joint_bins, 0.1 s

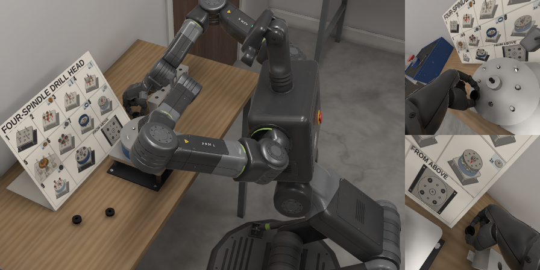R joints 115 32 -114 110 -121 71 -84, 544 -114 20, 0 1 -100, 99 -17 0, 11, tips 15 29 124, 15 65 125, 6 45 63, -10 43 56, -22 41 51. L joints 129 31 -101 130 83 -100 125, 407 119 129, 0 0 -100, -86 -50 0, 5, tips 3 -33 125, 29 -60 125, 6 -44 69, -10 -41 62, -21 -41 56. Torso joints 185. Camera -45 1357 1391, 17 -71 -68, -97 -23 0

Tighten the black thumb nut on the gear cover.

128 128 128 128 128 128 128 0 128 128 128 128 128 128 128 128 128 128 128 128 128 128 128 128 128 128 128 128 128 128 16 129 129 128 128 127 128 128 128 128 128 128 128 128 128 128 128
